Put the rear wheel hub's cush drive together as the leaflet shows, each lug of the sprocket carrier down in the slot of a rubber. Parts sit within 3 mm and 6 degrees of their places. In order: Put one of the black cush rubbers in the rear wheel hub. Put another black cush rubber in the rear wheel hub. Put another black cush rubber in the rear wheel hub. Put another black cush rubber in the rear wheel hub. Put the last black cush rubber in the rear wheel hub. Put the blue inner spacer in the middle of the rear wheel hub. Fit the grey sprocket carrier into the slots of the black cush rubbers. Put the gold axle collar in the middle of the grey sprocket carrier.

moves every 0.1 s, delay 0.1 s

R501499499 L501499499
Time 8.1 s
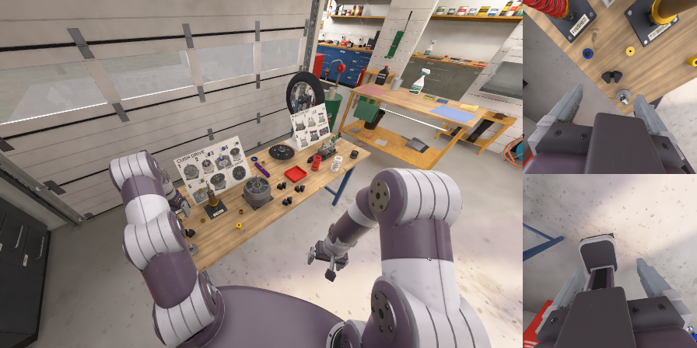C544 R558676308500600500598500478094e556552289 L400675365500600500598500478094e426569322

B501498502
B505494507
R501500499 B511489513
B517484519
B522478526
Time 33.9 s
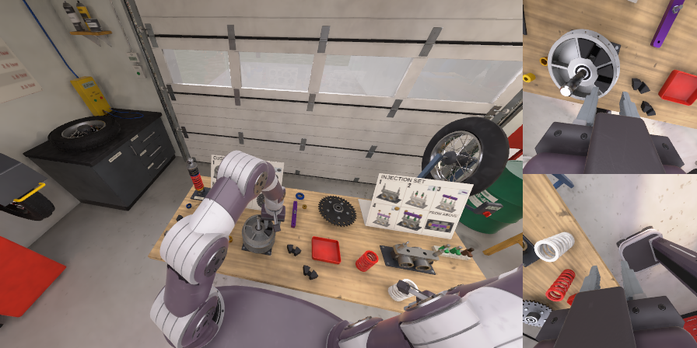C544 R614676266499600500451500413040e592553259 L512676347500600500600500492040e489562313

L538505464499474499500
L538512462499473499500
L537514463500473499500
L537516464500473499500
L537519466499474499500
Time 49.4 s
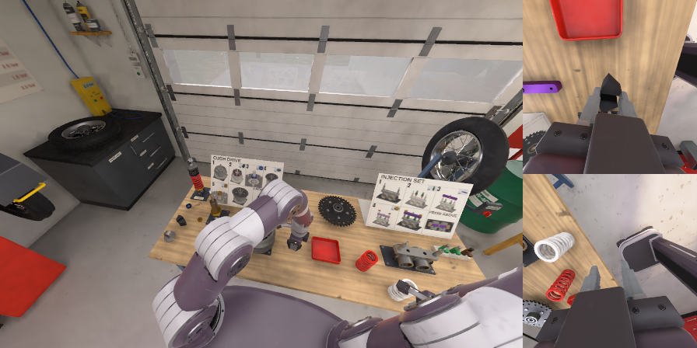C544 R614676266499600500451500413040e592553259 L537699339500600500459500409034e509584313

L484461523500486500500
L482458525500483500500
L482458525500481500500
L480461526500479501500
L476465527500477501500
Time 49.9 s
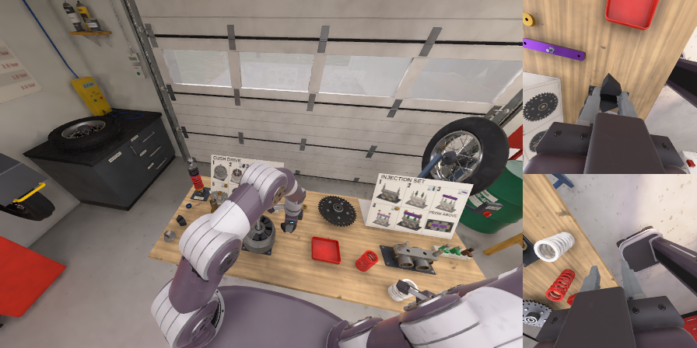C544 R614676266499600500451500413040e592553259 L529679351501600500486500401034e499571315

L471468526500477500500
L465469523500476500500
L459474520500476501500
L455481517500476501500
L451490513500477501500
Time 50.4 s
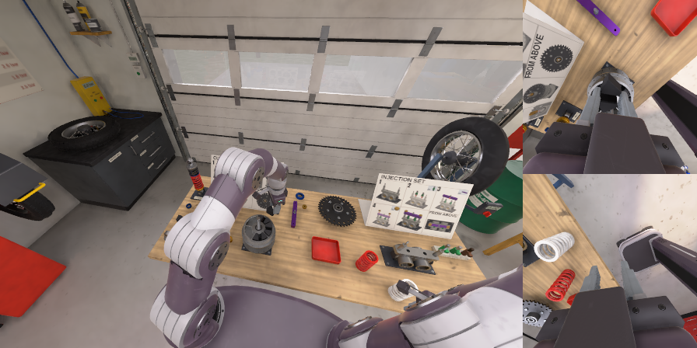C544 R614676266499600500451500413040e592553259 L511663364500600500530500405034e487563317

L450500507500479501500
L455513497500481500500
L463525488500482500500
L477531486500486501500
L488531489500490501500
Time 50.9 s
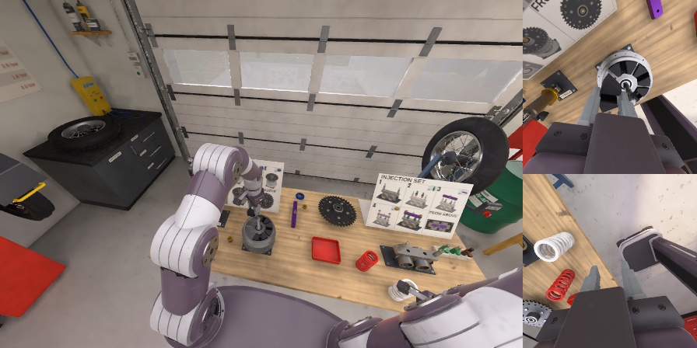C544 R614676266499600500451500413040e593553259 L490669364501600500562500422034e475561319

L495524494
L498515497
hold
L499501499
hold
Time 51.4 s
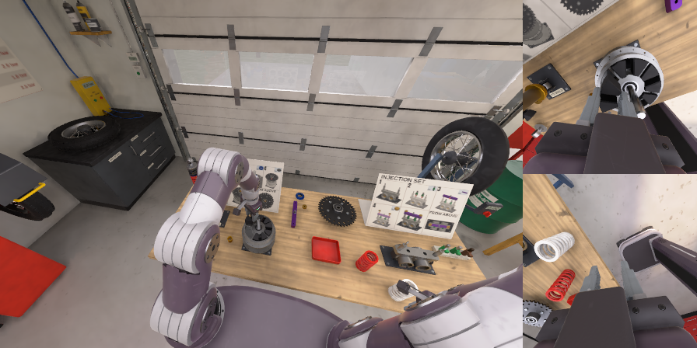C544 R614676266499600500451500413040e592553259 L488679362500600500567500426034e475566322

L499499499500499500500
hold
hold
hold
L499506500
L499512502
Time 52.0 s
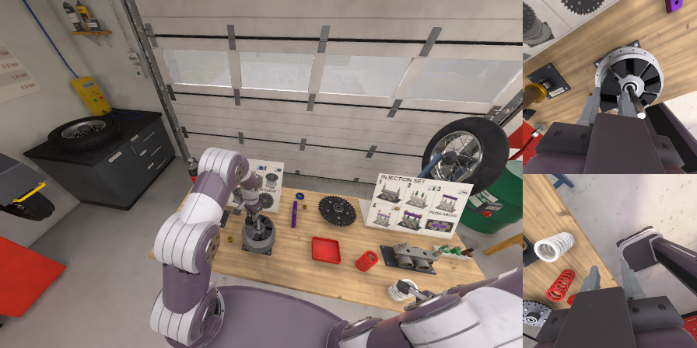C544 R614676266499600500451500413040e592553259 L488679362500600500568500426034e475566322

L500514502
L500513500
L499508499
hold
hold
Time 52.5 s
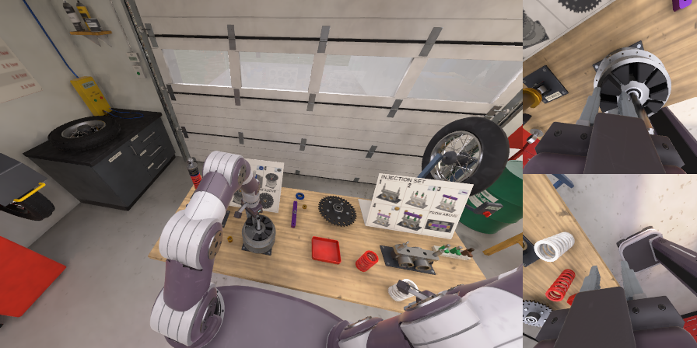C544 R614676266499600500451500413040e592553259 L488685363500600500567500426034e476571325

hold
L500504500
L500508500
L500508499
L499506499
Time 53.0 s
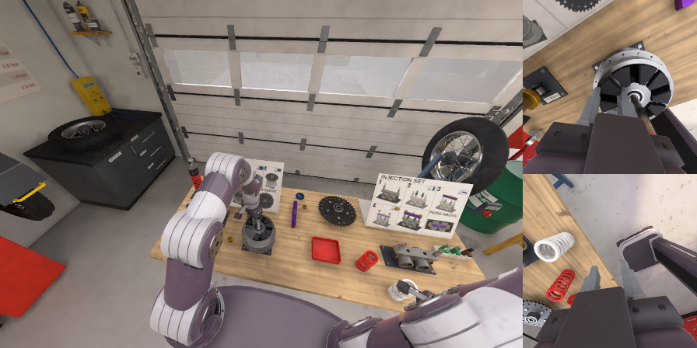C544 R614676266499600500451500413040e593553259 L488688363500600500567500426034e477572326

hold
hold
hold
L499499499500501500514
L499499499500501500506
hold
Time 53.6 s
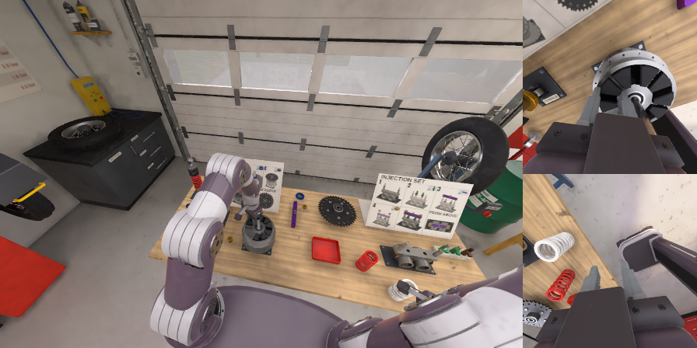C544 R614676266499600500451500413040e592553259 L488689363500600500567500426045e477573327

hold
L499494499
L498484499500499500500
L493474497500494500500
L483468495500486500500
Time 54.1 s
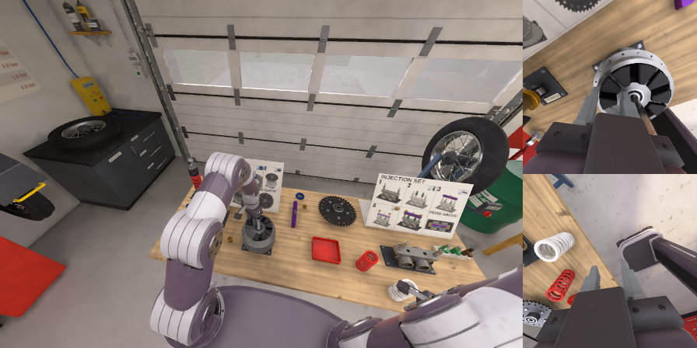C544 R614676266499600500451500413040e592553259 L488686363500600500567500426040e476571325

L472471490500478500500
L464482483500473500500
L461493477500471500512
L461500471499471500500
L467505470499476500500
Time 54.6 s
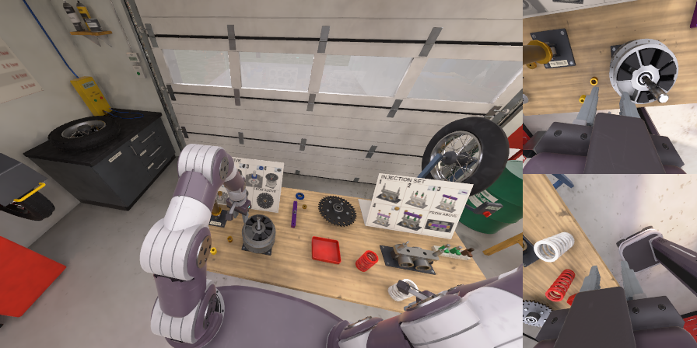C544 R614676266499600500451500413040e593553259 L473674357500600501591500458045e467559318

L476508475500484500500
L485507483499491501500
L493503492
hold
L499500499500500500500
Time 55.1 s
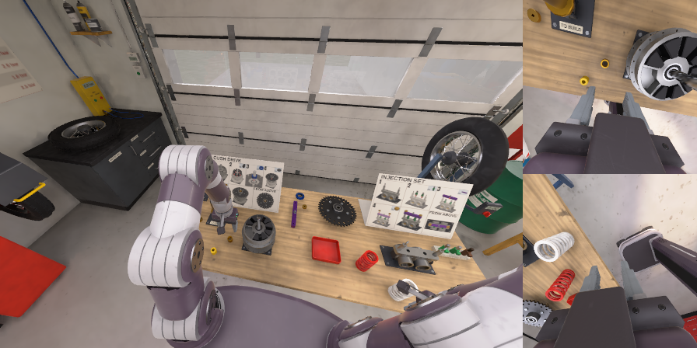C544 R614676266499600500451500413040e593553259 L462677346500600500599500484052e461558315

hold
hold
B503502504
B512508517
B523517535
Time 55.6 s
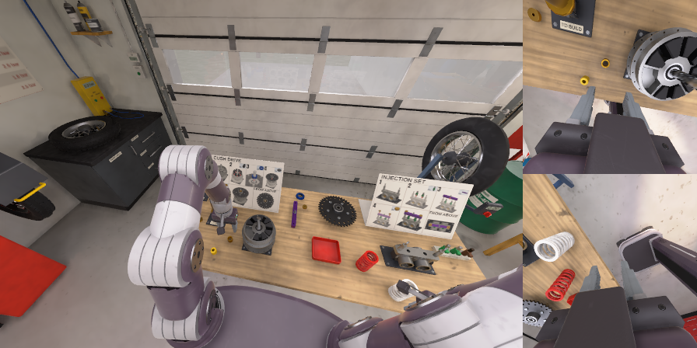C544 R614676266499600500451500413040e592553260 L462677346500600500599500484052e460558315

B532524550
B538529559
B540531561
B537529557
B529522546
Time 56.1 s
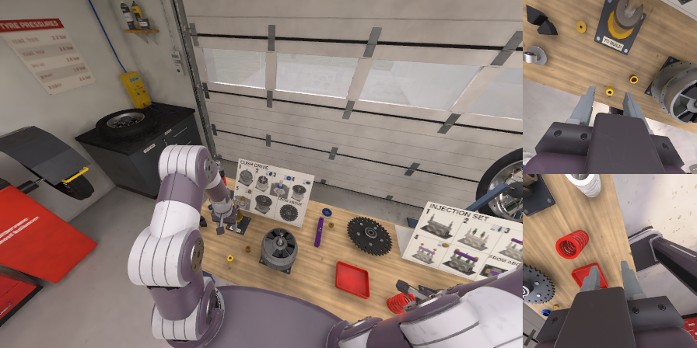C544 R614676266499600500451499413040e592553258 L462678346500600500599500484052e460558314

B519514531
hold
hold
hold
hold
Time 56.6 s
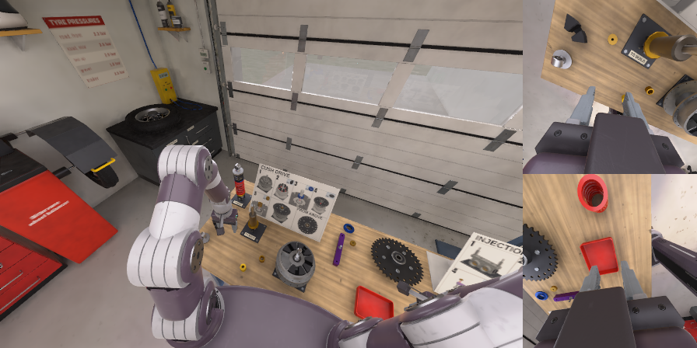C544 R614676265500600500451500413040e593553258 L462677345500600500599500484052e461558314

hold
hold
hold
hold
L499499499
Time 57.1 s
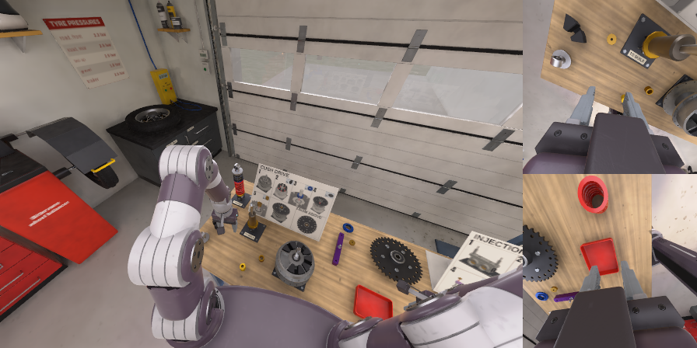C544 R614676266499600500451500413040e593553258 L462678346500600500599500484052e461558314

L493503506500497500500
L486506515500493500500
L478510525500486500500
L471513532500480500500
L468516534501476500500
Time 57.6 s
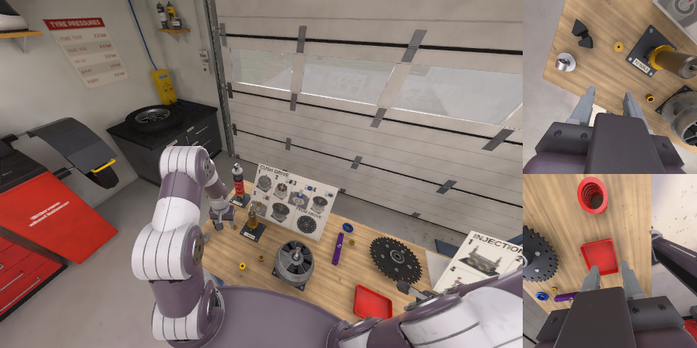C544 R614676266499600500451500413040e592553259 L457680353500600499600500495052e457562319

L468518535501474500500
L469522533501475501500
L471526530501477501500
L479528521501482501500
L489528511501489501500
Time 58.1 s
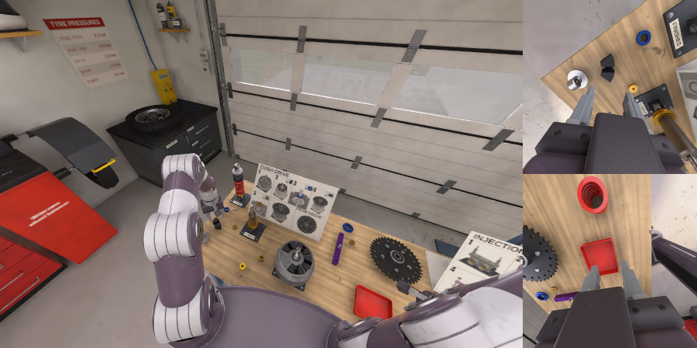C544 R614676266499600500451500413040e593553259 L441691371500600499592500539052e447577331

L496521504501495500500
L499512500501498500500
L500505499
hold
hold
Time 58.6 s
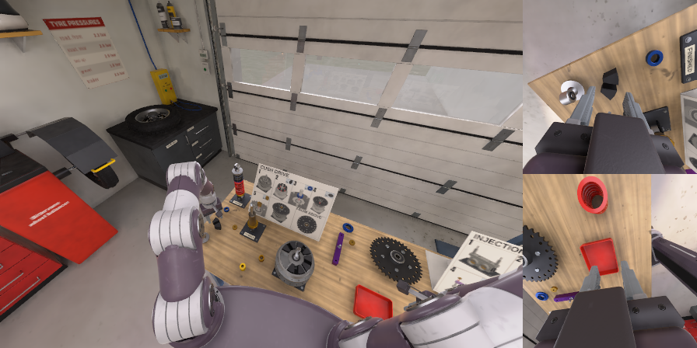C544 R614676266499600500451500413040e593553259 L438701373500600499587500548052e445587335

hold
hold
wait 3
L500508499
L499516499
L499519499
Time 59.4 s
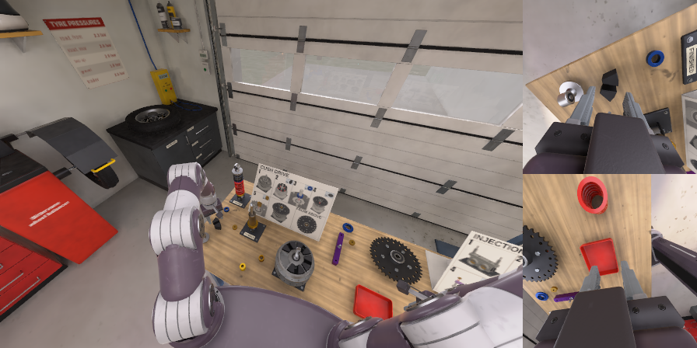C544 R614676266499600500451500413040e593553259 L438704374500600499588500548052e445588336

L499517500
L500512499
L500506499
hold
hold
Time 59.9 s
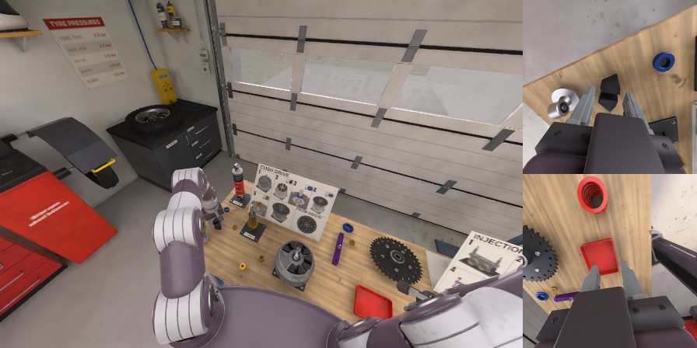C544 R614676266499600500451500413040e593553259 L438711373500600499588500548052e445594337

L499499499500500500469
hold
hold
hold
L500498499
L501491499
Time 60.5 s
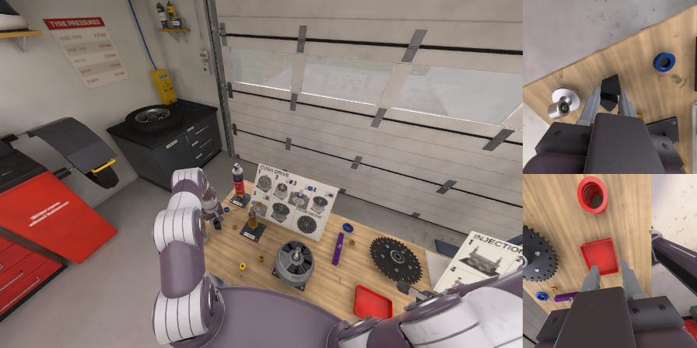C544 R614676266499600500451500413040e593553259 L438711373500600499588500548034e444594337

L502482499
L501477499
L500478499
L500486500
hold
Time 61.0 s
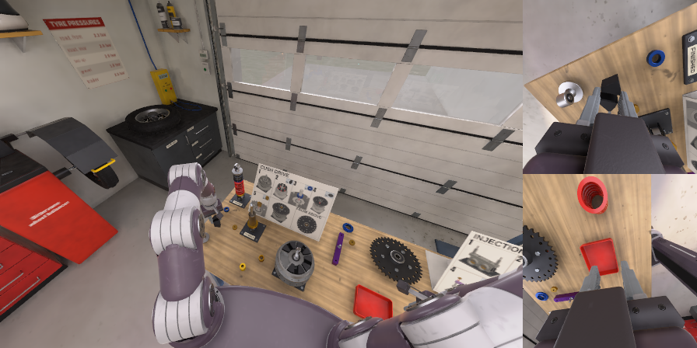C544 R614676266499600500451500413040e593553259 L438702373500600500588500548034e445587335

L499499500
hold
hold
hold
L507493493501506500500
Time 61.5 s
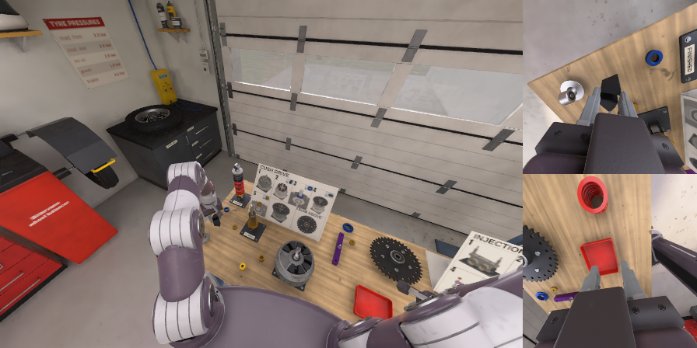C544 R614676266499600500451500413040e593553259 L438701373500600499588500548034e445586335

L516486487501513500500
L524479480500521500500
L530476475499527500500
L531476474499531500500
L529477476499533500500
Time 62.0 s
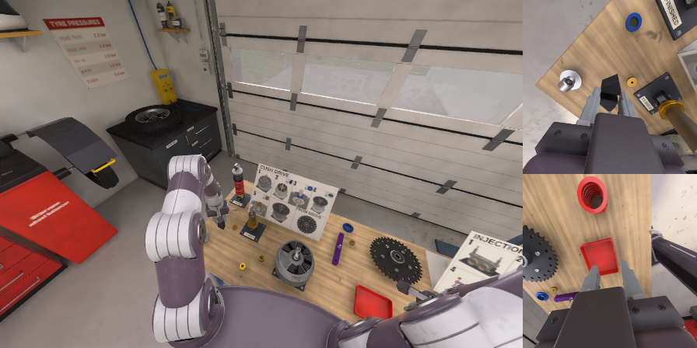C544 R614676266499600500451500413040e593553259 L449692365499600501599500515034e451576330

L526479478499533499500
L525479479499533499500
L525480480499534500500
L525481481499534500500
L524481481499534500500
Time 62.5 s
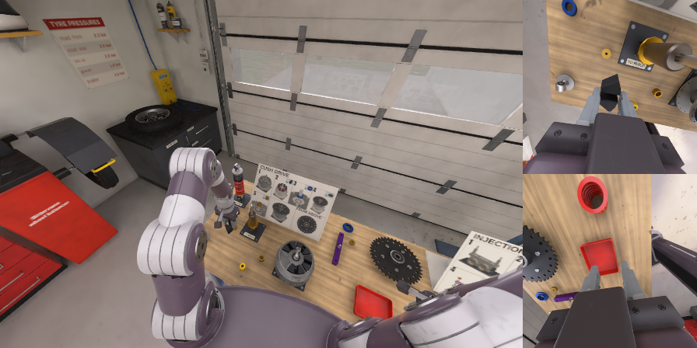C544 R614676266499600500451500413040e593553259 L464681354499600501589501455034e461564321

L524480481499533500500
L524481482499533499500
L524482483499534499500
L524483483499533500500
L524484482499533500500
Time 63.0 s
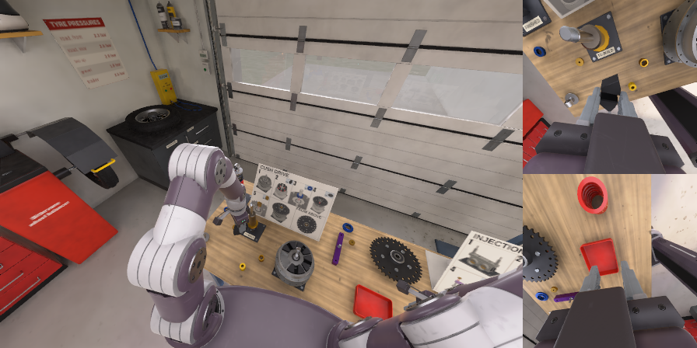C544 R614676266499600500451500413040e592553259 L477671345499600500546501411034e468555311

L524484482499534499500
L524483483499534499500
L525483483500534499500
L525486482500533499500
L526489481499533500500
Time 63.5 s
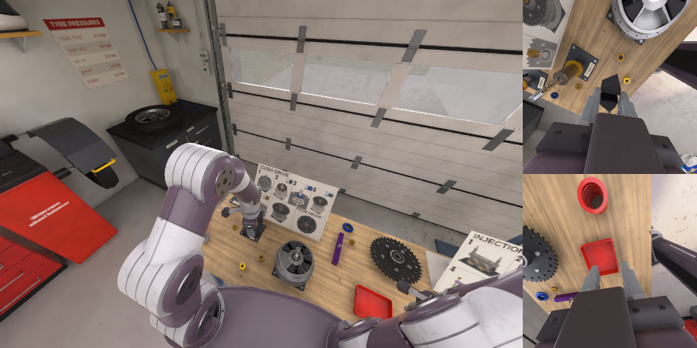C544 R614676266499600500451500413040e592553259 L490663335500600501486501401034e473549300

L528491481499534500500
L531493482499534499500
L533496482499533499500
L535501483499533499500
L536507483500534499500
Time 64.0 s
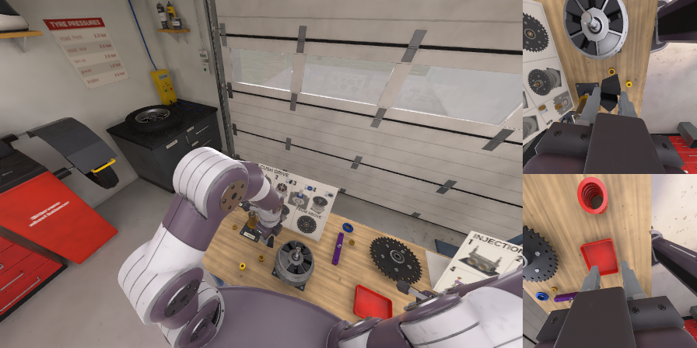C544 R614676266499600500451500413040e592553259 L507660326499600500431500428034e479547294

L536517482500534499500
L534526483499532499500
L525532487499526499500
L513533491500520499500
L504526495500512499500
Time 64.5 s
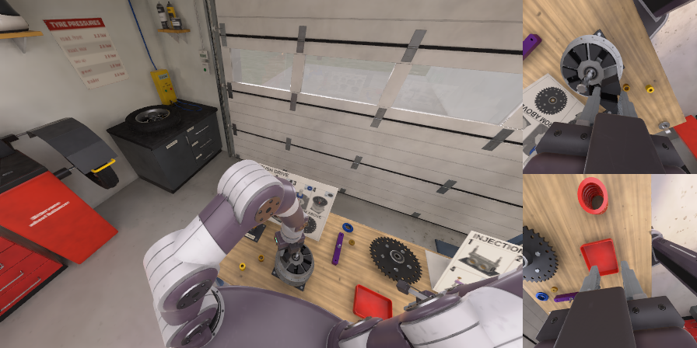C544 R614676266499600500451500413040e592553259 L523672318499600500403499476034e493554295

L500515498
L499507499
hold
hold
L499499500
hold
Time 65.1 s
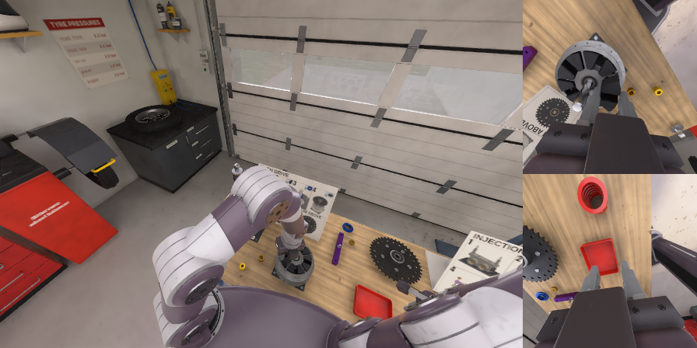C544 R614676266499600500451500413040e592553259 L524678317500600500402500482034e498559297

L499499500
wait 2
L498501501
L497502502
L497504501
L498506500
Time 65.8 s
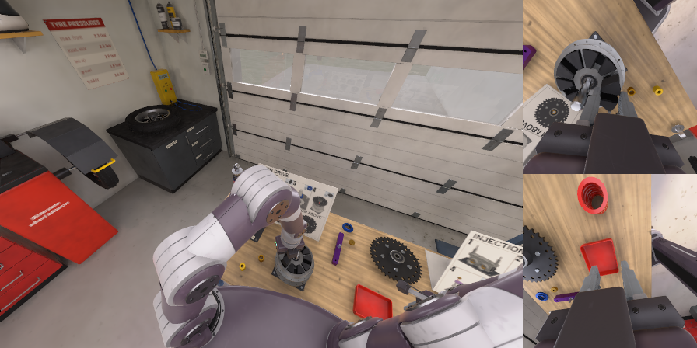C544 R614676266499600500451500413040e592553259 L523679317500600500402500482034e498560298

L498510500
L498511500
L499508500
hold
hold
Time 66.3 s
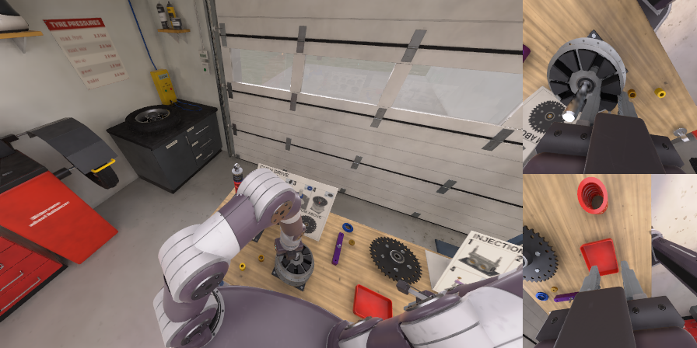C544 R614676266499600500451500413040e592553259 L523684318499600500402499482034e500563300

hold
L498504500
L498508500
L498509500
L498507500
hold
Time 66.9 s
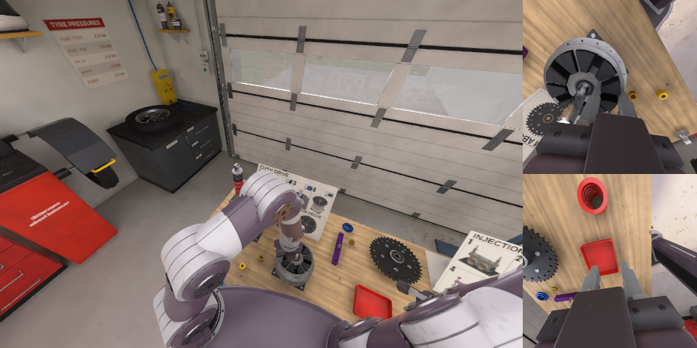C544 R614676266499600500451500413040e592553259 L523687318500600500402500483034e501565301

L498501500
hold
hold
L498501500500500500515
L498501500500500500506
hold
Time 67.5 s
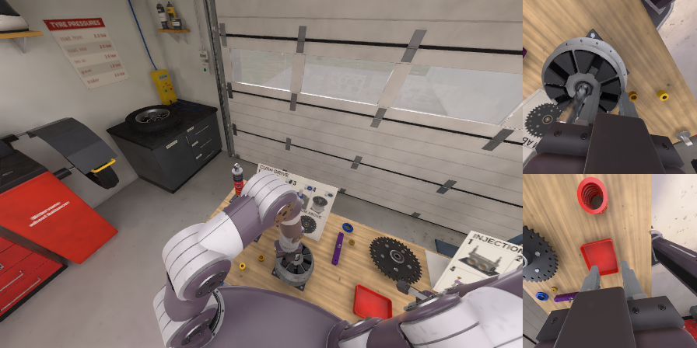C544 R614676266499600500451500413040e592553259 L523688318500600500402500483049e501566301

hold
L499492499
L499480500
L492469503500498500500
L481460508500496500500
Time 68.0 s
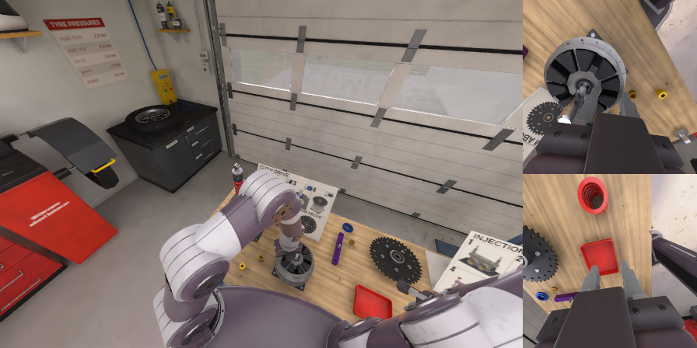C544 R614676266499600500451500413040e592553259 L523684318500600500402500483040e500563299

L467461516500495500500
L455468526500494500500
L447479532500493501510
L443487534500492501500
L442492535500492501500
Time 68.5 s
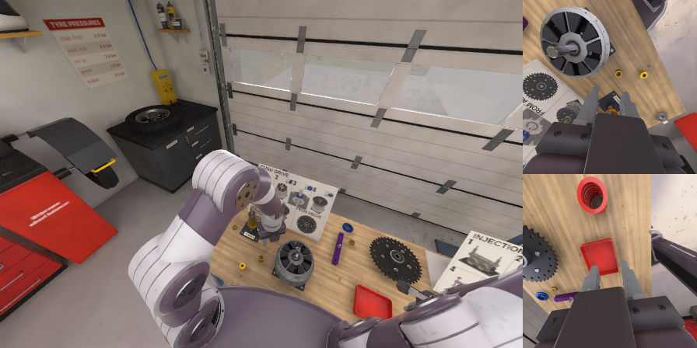C544 R614676266499600500451500413040e592553259 L505667329501600500404501473045e482551299

L443495537500491501500
L444499539500491502500
L447504540501491502500
L452510544501490501500
L458516549501490501500
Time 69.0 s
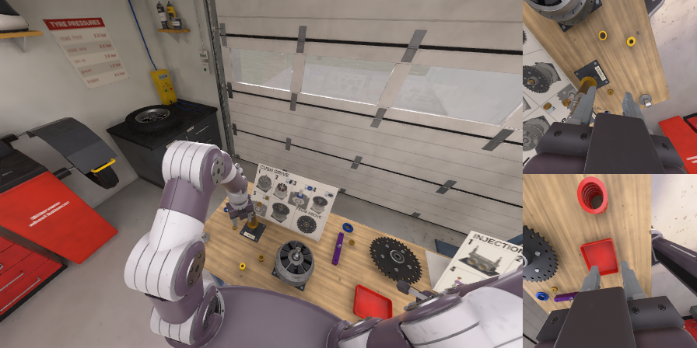C544 R614676266499600500451500413040e593553259 L476665349501600499409501458050e467552309

L462523552501491502500
L466530552501491502500
L471533551501492501500
L475534551502492500500
L477537551502492501500
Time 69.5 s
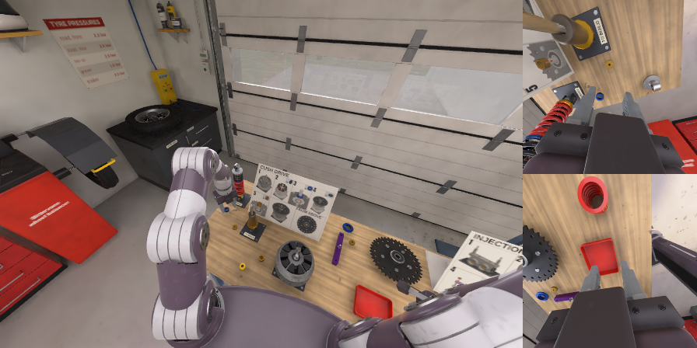C544 R614676266499600500451500413040e593553259 L457678376500600498417499444050e457570329

L480542548502493501500
L484544539502494500500
L488543527502495500500
L493535515
L498524505
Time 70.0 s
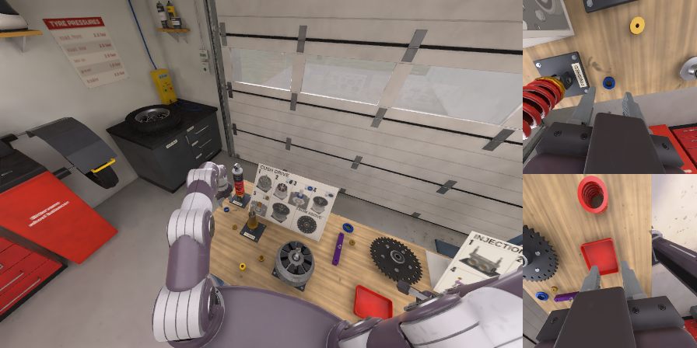C544 R614676266499600500451500413040e593553258 L448700398500600498425499434050e452602343

L500513501
L500504500
hold
hold
L500509498
